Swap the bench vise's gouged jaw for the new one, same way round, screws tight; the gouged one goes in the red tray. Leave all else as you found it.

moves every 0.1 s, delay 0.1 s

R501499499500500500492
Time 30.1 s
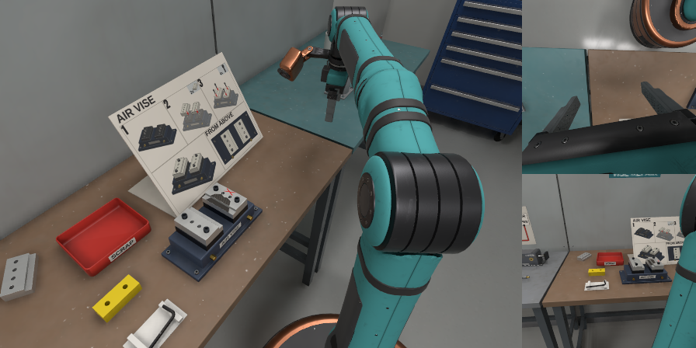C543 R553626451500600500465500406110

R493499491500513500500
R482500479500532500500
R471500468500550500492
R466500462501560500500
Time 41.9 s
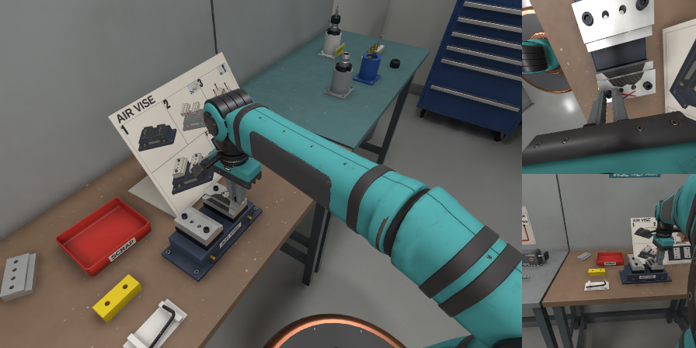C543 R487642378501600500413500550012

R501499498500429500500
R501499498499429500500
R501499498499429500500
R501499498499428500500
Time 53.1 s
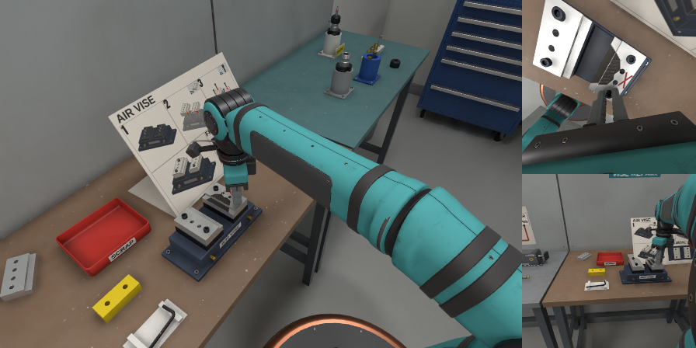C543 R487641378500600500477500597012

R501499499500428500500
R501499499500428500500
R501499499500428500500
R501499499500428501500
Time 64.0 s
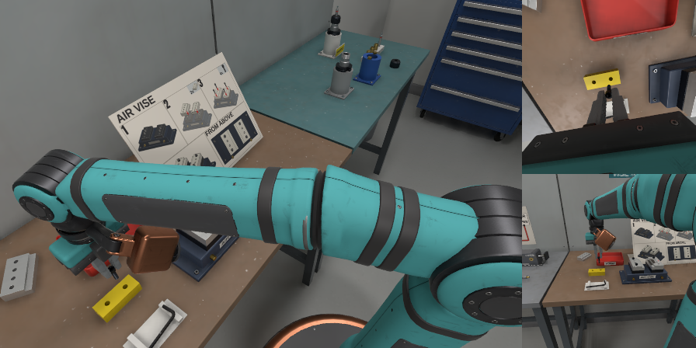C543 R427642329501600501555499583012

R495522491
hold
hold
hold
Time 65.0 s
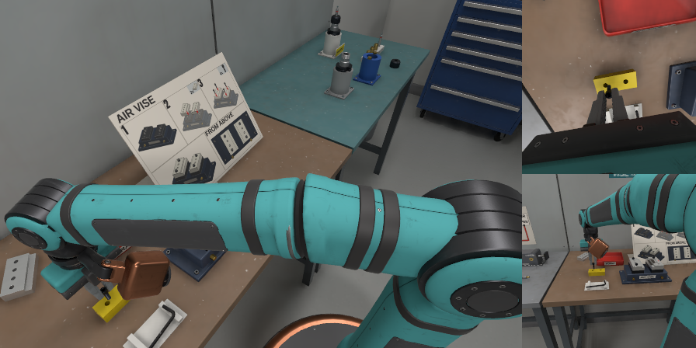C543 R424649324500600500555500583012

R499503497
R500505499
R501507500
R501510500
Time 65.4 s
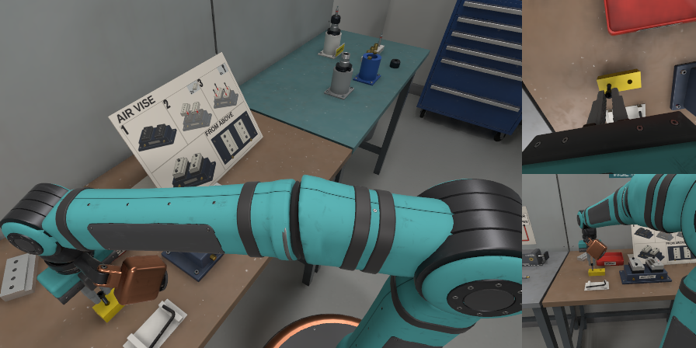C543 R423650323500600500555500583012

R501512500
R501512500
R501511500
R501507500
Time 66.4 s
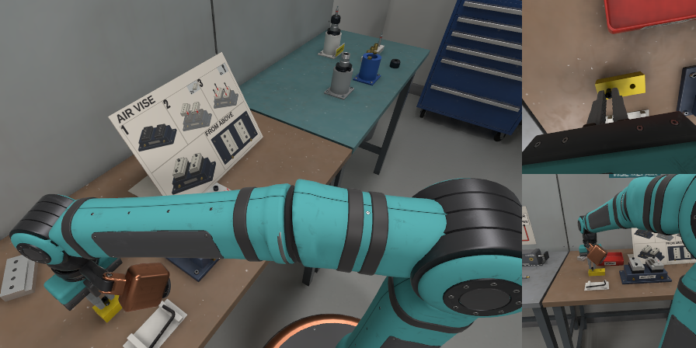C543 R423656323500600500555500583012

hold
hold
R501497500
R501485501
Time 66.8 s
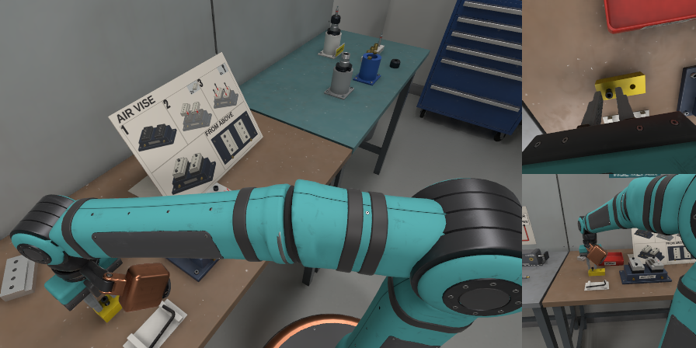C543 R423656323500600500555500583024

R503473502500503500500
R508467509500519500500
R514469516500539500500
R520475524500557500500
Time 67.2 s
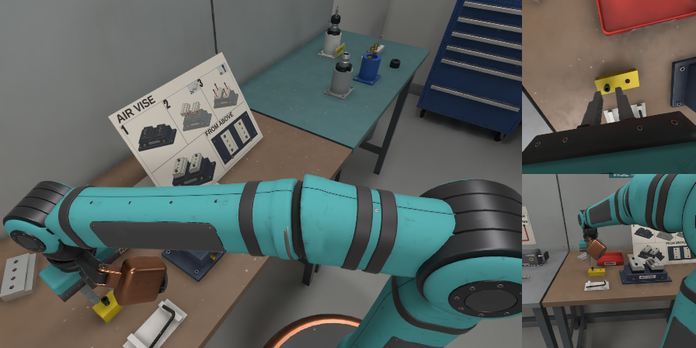C543 R424649324500600500563500577024

R523478528500567500500
R525481530500571500500
R525482531500572500500
R526482531500572500500
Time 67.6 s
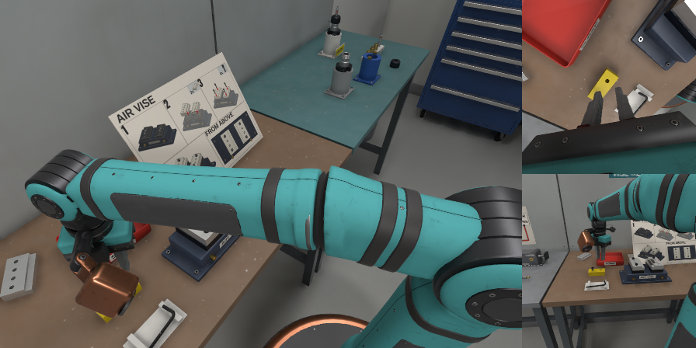C543 R431642333500600500599500513024

R526482532501572500500
R526482532501573500500
R526482531501573500500
R525482531501573501500
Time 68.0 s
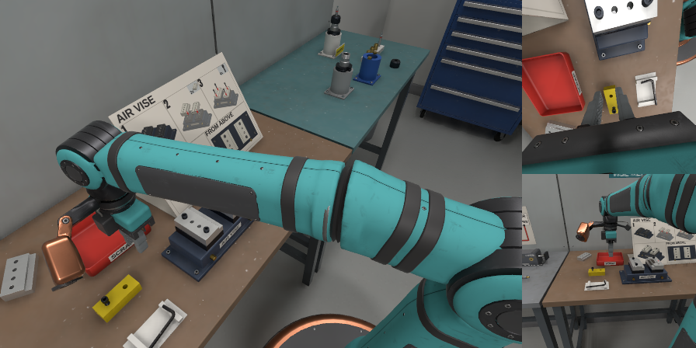C543 R439636344501600500576499435024

R525483530501572500500
R524487529501572500500
R522491527501572500500
R521495524501573500500
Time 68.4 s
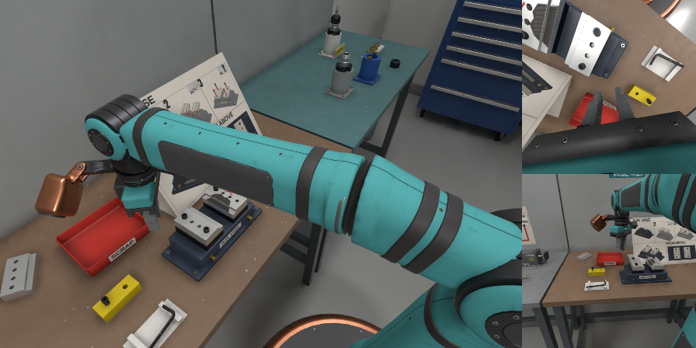C543 R447631354500600499503499400024

R519497522501573500500
R518499521501572500500
R518500521501572500500
R518501521501572499500
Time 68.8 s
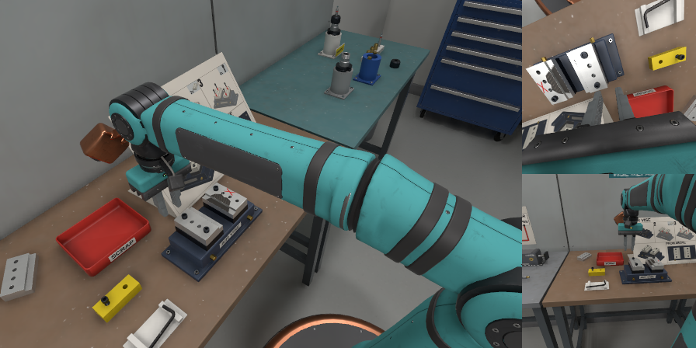C543 R453630362500600499427499431024

R518501521501573499500
R518501521501572499500
R518500521501572500500
R518500521501572500500
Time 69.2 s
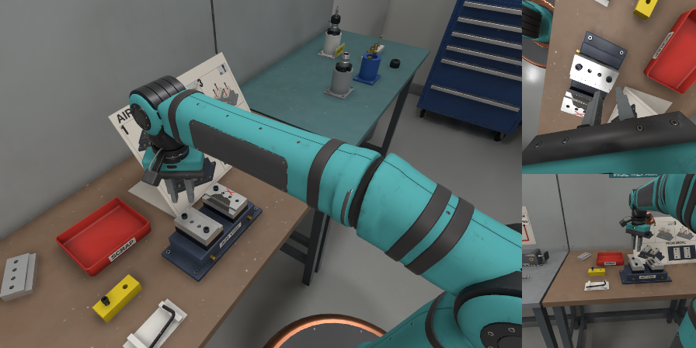C543 R459631369500600500400500508024

R518500521500573499500
R517501521500573499500
R517501521500572499500
R517501521501572499500
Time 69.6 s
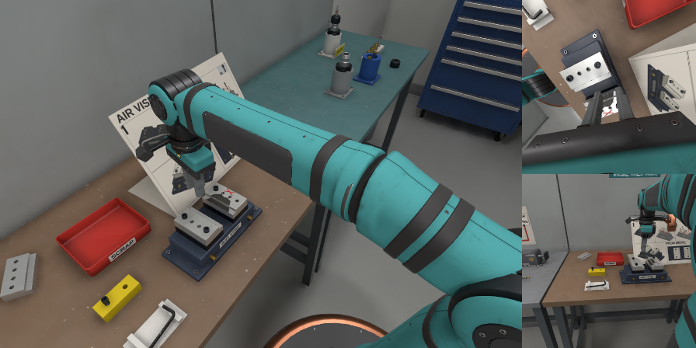C543 R464631375499600500432500573024

R518500521500572499500
R518500521500573499500
R517502520500570500500
R514510516500556500500
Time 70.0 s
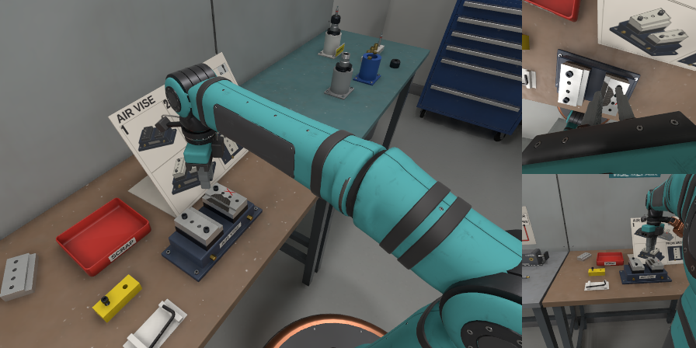C543 R470632383500600500519500598024

R510517511500538500500
R505516505500520499500
R503509502
hold
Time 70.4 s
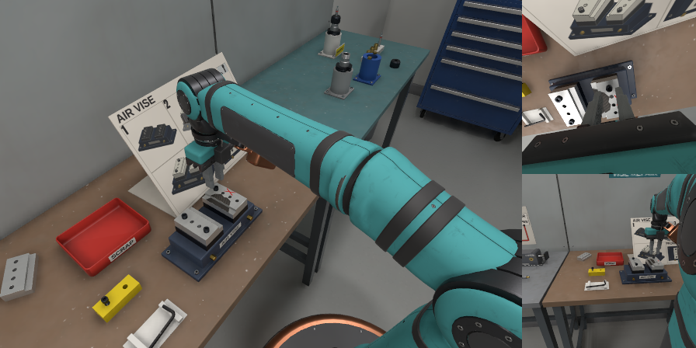C543 R473636387500600500558500582024

hold
hold
R500507499500500501497
R500514499
R500516499
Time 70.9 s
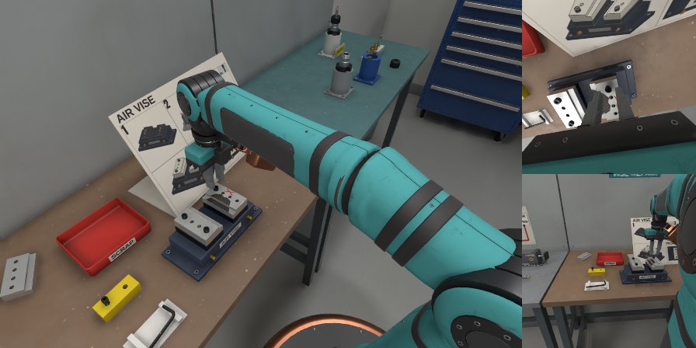C543 R473637387500600500559500580023

R501511499500500500479
R501505499
hold
hold
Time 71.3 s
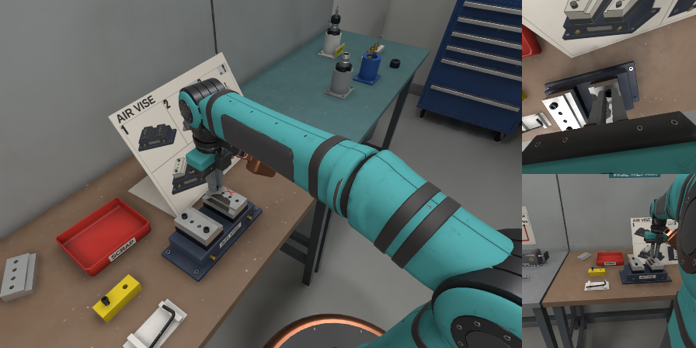C543 R473641387500600500560500580011

R501503499500496500500
R501503499500477500500
R501503499500455500500
R501503499500438499500
R501503499500432499500
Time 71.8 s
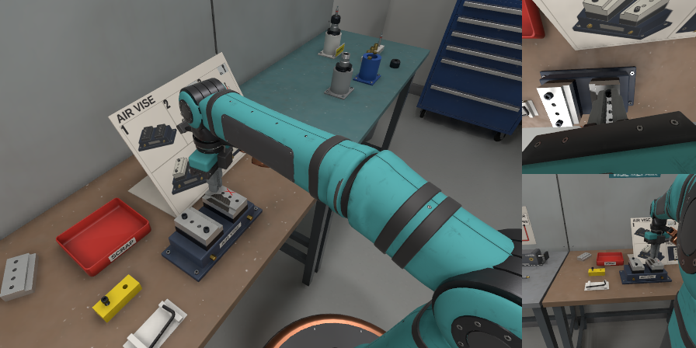C543 R473641387499600500534500594010

R501503499500430499500
R501503499500429500500
R501503499500429500500
R501503499500429501500
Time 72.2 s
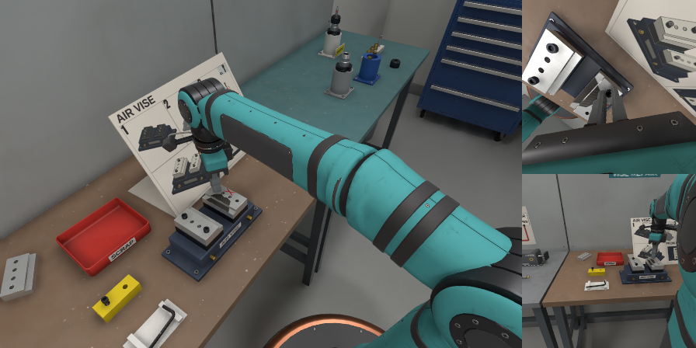C543 R473641387500600500456500590010

R501503499500429501500
R501503499500429501500
R501503499500429500500
R501503499500429500500
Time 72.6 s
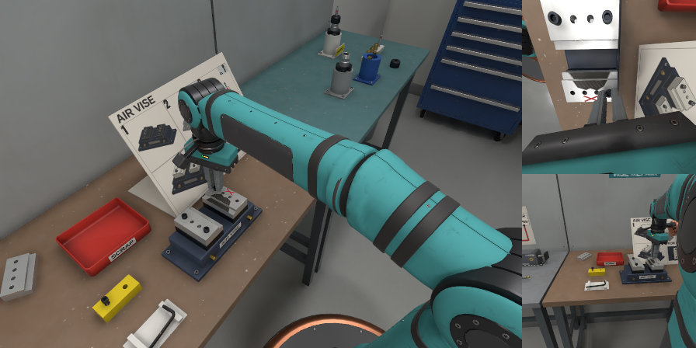C543 R473641387500600500405500530010

R501503499500429500500
R501503499500429500500
R501503499500429500500
R501503499499429500500
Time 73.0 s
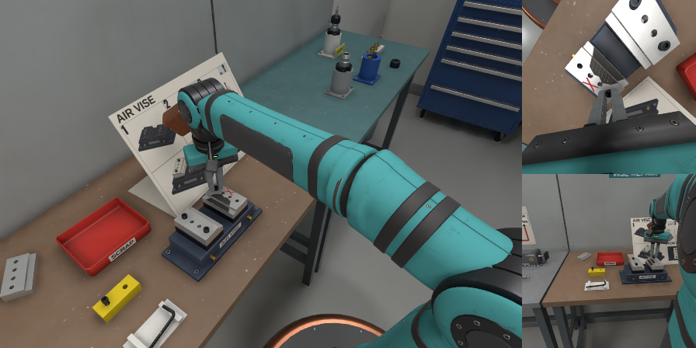C543 R473641387500600501413501451010

R501503499499430500500
R501503499499430500500
R501503499499429500500
R501503499499429500500
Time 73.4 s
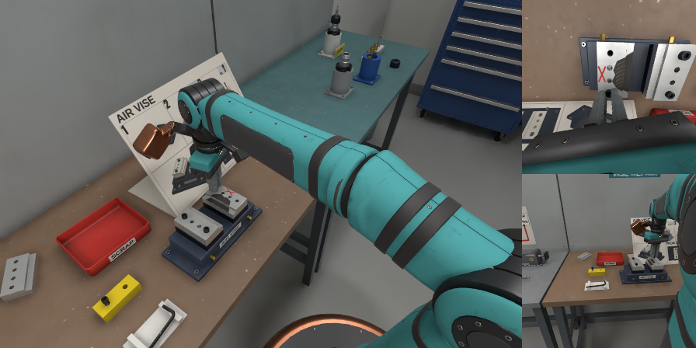C543 R473641387500600501475501403010

R501503499499429500500
R501503499499429499500
R501503499499429499500
R501503499500429499500
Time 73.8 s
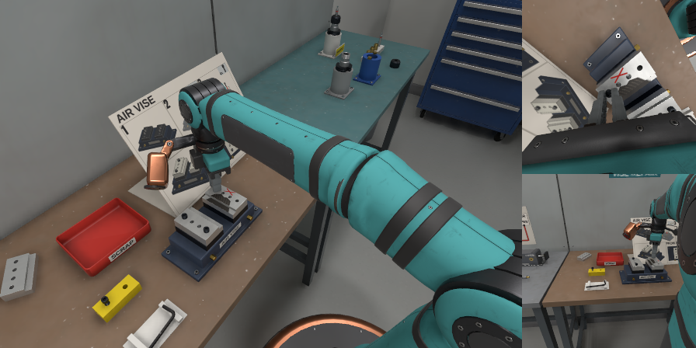C543 R473641387499600501544501410010

R501503499500429499500
R501503499500429499500
R501503499500429499500
R501503500500429499500
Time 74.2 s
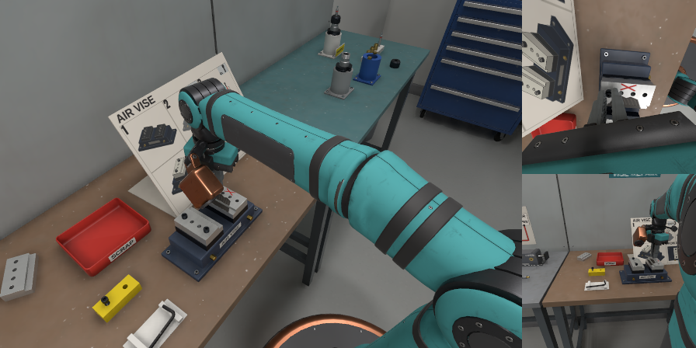C543 R473641387499600501598501480010

R501503500500440499500
R501503500500461499500
hold
hold
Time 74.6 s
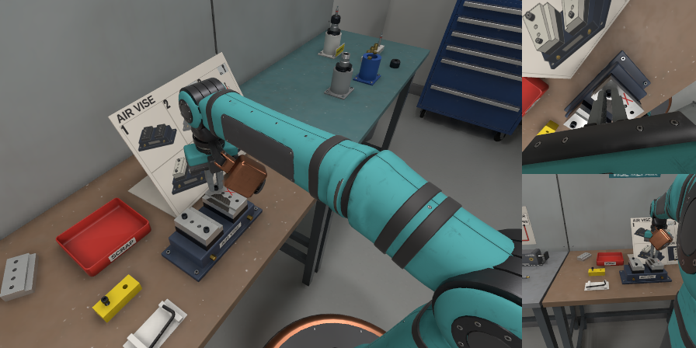C543 R473641387500600500591500541010

R501503499500498500500
hold
hold
R501503499500523500514
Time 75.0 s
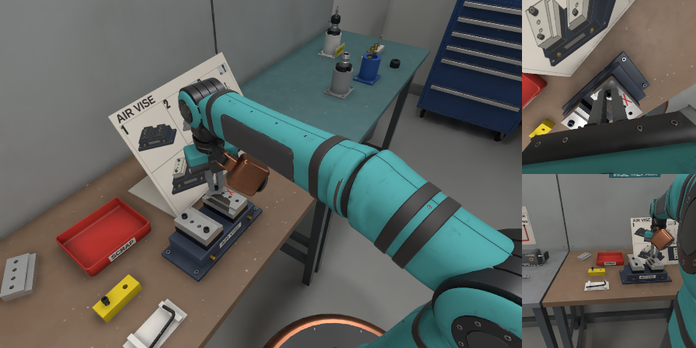C543 R473641387500600500590500544010

R501503500500545500511
R501502500500564500500
R501499499500569500500
R501498499500571501500
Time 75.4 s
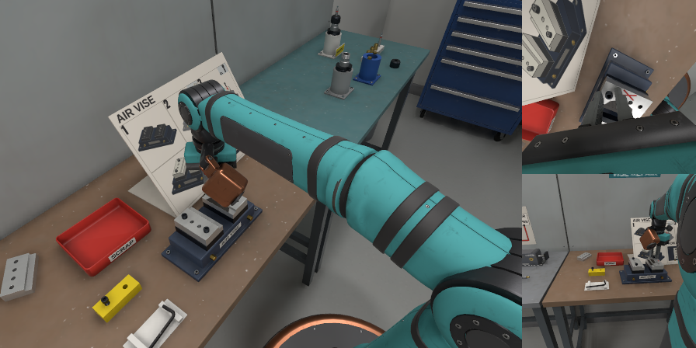C543 R473642387500600500600500496021

R501499499500571501500
R501499499500571501500
R501499499500571501500
R501499499500571501500
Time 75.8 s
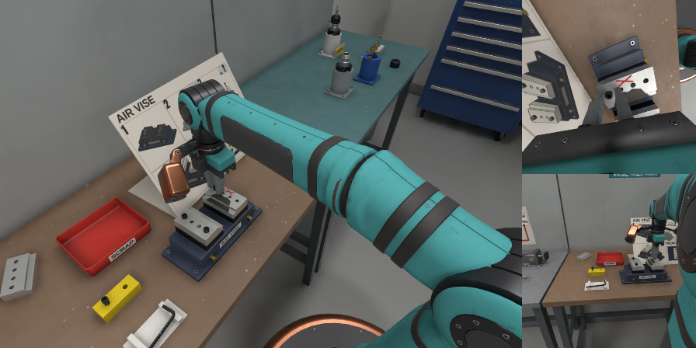C543 R473642387500600500565500424021

R501499499500571500500
R501499499500571500500
R500499499501570500500
R500498500501570500500
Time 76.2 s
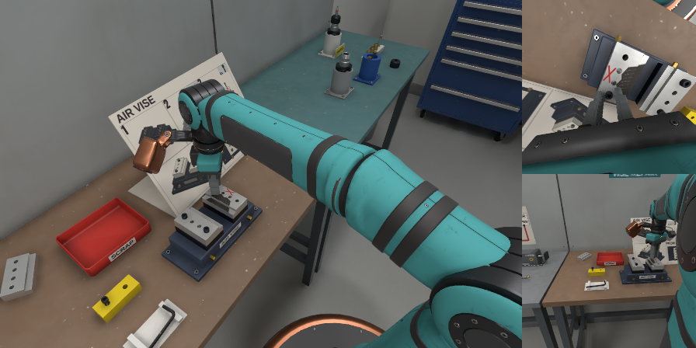C543 R473642387501600499489499401021

R501498499501570500500
R501499499501571501500
R501499499501571501500
R501499499501571500500
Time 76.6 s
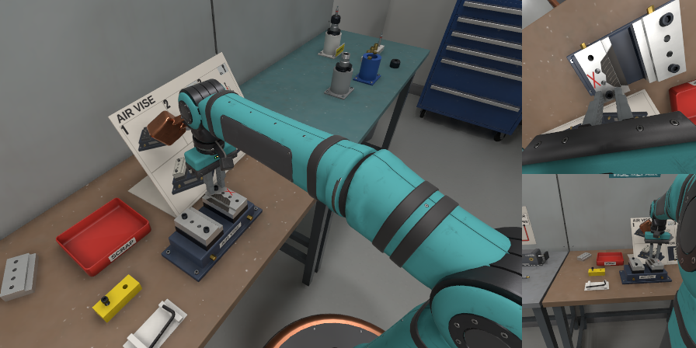C543 R473642387500600500427500432021

R500499500500571500500
R500499499500571500500
R500499499500571500500
R501499499500570499500
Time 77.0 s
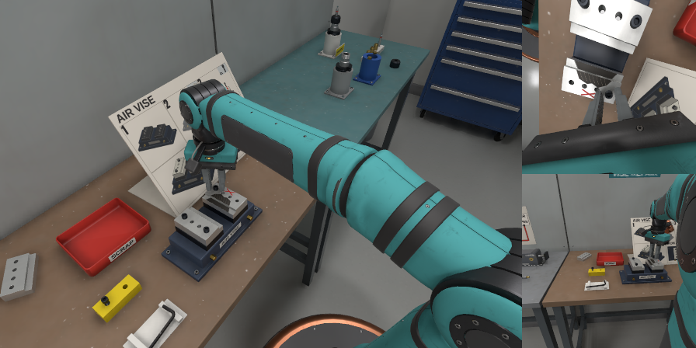C543 R473642387499600500401499517021

R501499499500570499500
R501499500500570499500
R501499499500571500500
R501499499500571500500
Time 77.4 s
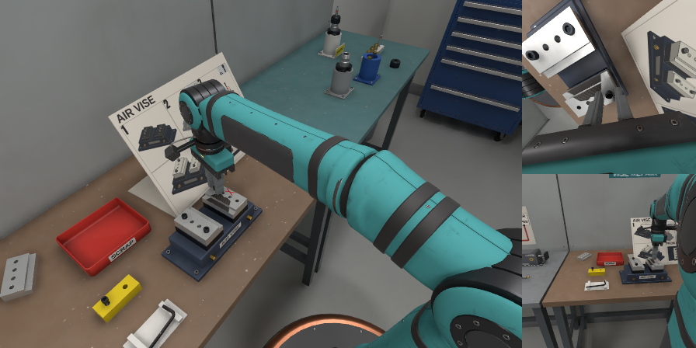C543 R473642387500600500436500577021

R501499499500571500479
R500499499500542499500
R500499500500498499500
R500499499500458499500
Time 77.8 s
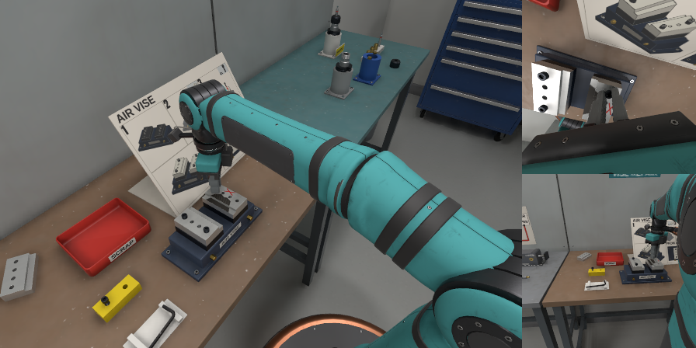C543 R473642387500600501509499600012

R500499499500436500500
R500499499500429500500
R500499499500428500500
R500499499500428500500
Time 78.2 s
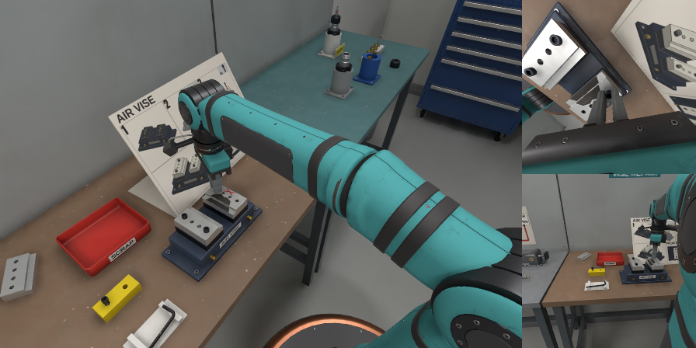C543 R473642387501600500445500584012

R501499499499428501500
R501499499499428501500
R501499499499428501500
R501499499500429500500
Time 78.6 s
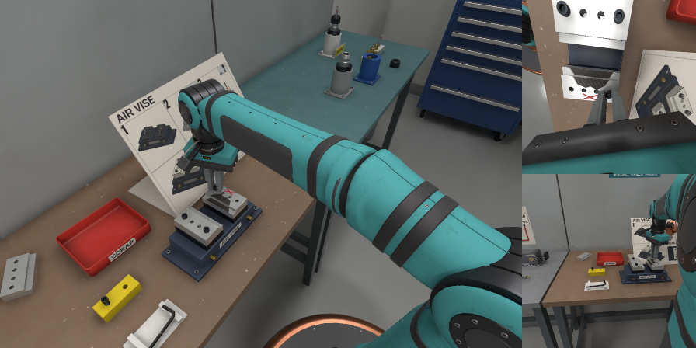C543 R473642387500600500404500527012

R501499499500428500500
R501499498500428500500
R501499499500428500500
R501499499499429500500
